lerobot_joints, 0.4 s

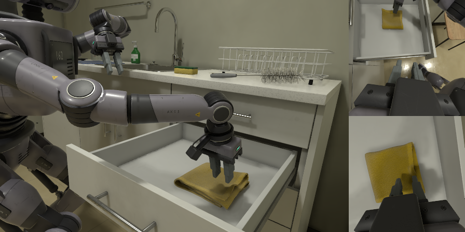R joints 67 28 -49 38 67 -77 -41, 643 -332 687, 24 23 -94, 67 -74 -1, 28. L joints 116 21 -86 122 91 -63 49, 327 -49 933, 29 -49 -82, -86 -51 0, 28. Torso joints 201. Camera 432 -877 998, 13 96 -26, 99 -12 5
{"right_j1.pos": 67.2, "right_j2.pos": 27.8, "right_j3.pos": -48.6, "right_j4.pos": 38.4, "right_j5.pos": 67.1, "right_j6.pos": -76.8, "right_j7.pos": -40.8, "right_grip.pos": 30, "left_j1.pos": 115.7, "left_j2.pos": 20.9, "left_j3.pos": -86.4, "left_j4.pos": 122.3, "left_j5.pos": 91.5, "left_j6.pos": -63.2, "left_j7.pos": 48.8, "left_grip.pos": 30, "t1.pos": 201.0}

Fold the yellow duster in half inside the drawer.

{"right_j1.pos": 67.3, "right_j2.pos": 23.8, "right_j3.pos": -48.1, "right_j4.pos": 28.2, "right_j5.pos": 67.0, "right_j6.pos": -72.2, "right_j7.pos": -47.0, "right_grip.pos": 30, "left_j1.pos": 115.7, "left_j2.pos": 20.9, "left_j3.pos": -86.4, "left_j4.pos": 122.3, "left_j5.pos": 91.5, "left_j6.pos": -63.2, "left_j7.pos": 48.8, "left_grip.pos": 30, "t1.pos": 201.0}
